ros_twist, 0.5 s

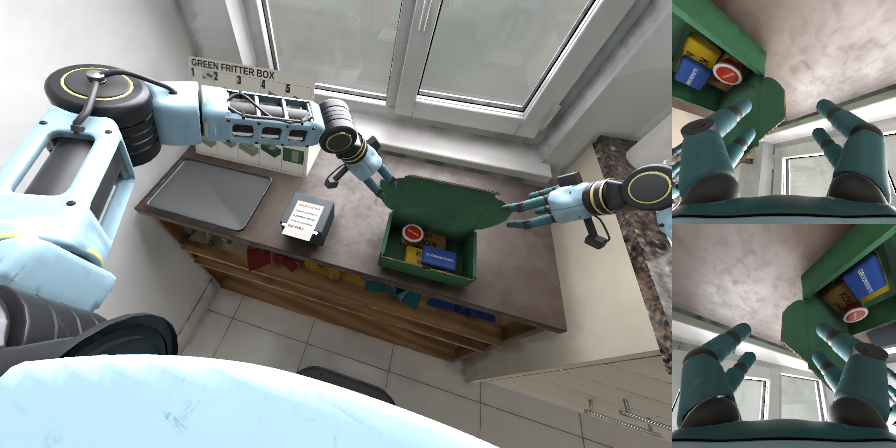R 588 -274 927, 38 36 -85, -68 74 1, 67, tips 18 -42 131, 19 42 131, -19 42 131, -19 -42 131. L 585 62 925, 39 -35 -85, 66 75 -1, 67, tips 18 42 131, 19 -42 131, -19 -42 131, -19 42 131. Base. Head 17 56. Camera 123 20 1406, 53 16 -83, 29 -96 0

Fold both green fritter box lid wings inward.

right_twist: {linear: {x: 0.023, y: 0.076, z: -0.059}, angular: {x: 0.00, y: 0.00, z: -0.03}}
right_gripper: {position: 0.058}
right_thumb: {thumb_x: 0.000, thumb_y: 0.010, thumb_z: 0.000}
right_index: {index_x: 0.000, index_y: -0.011, index_z: 0.000}
right_middle: {middle_x: 0.000, middle_y: -0.010, middle_z: 0.000}
right_ring: {ring_x: 0.000, ring_y: 0.010, ring_z: 0.000}
left_twist: {linear: {x: 0.025, y: -0.076, z: -0.059}, angular: {x: 0.01, y: 0.00, z: 0.04}}
left_gripper: {position: 0.058}
left_thumb: {thumb_x: 0.000, thumb_y: -0.010, thumb_z: 0.000}
left_index: {index_x: 0.000, index_y: 0.011, index_z: 0.000}
left_middle: {middle_x: 0.000, middle_y: 0.010, middle_z: 0.000}
left_ring: {ring_x: 0.000, ring_y: -0.010, ring_z: 0.000}
cmd_vel: {linear: {x: 0.000, y: 0.000}, angular: {z: 0.000}}
head: {pan: 0.00, tilt: 0.00}
